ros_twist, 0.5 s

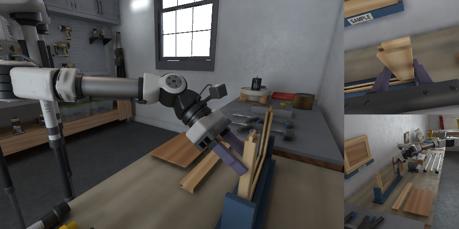R 895 559 990, 73 35 -59, 43 -90 0, 49. Base. Camera 1089 276 1188, -83 48 -30, 50 87 0

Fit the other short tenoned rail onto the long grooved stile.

twist: {linear: {x: 0.001, y: 0.000, z: -0.009}, angular: {x: 0.00, y: 0.00, z: 0.00}}
gripper: {position: 0.039}
cmd_vel: {linear: {x: 0.000, y: 0.000}, angular: {z: 0.000}}
